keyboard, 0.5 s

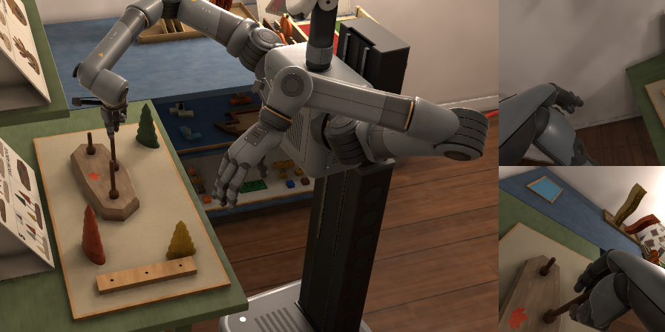R -319 1117 1652, 0 100 0, -9 0 100, 18, tips 17 30 123, 25 64 125, 6 64 124, -13 40 67. L 31 880 1131, 0 100 0, 72 0 69, 96, tips 17 13 122, 29 -106 123, 6 -107 125, -18 -107 121. Camera 1297, 3 59 80, 100 -5 0

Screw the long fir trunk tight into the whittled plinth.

R> a1 r1 s3 q59
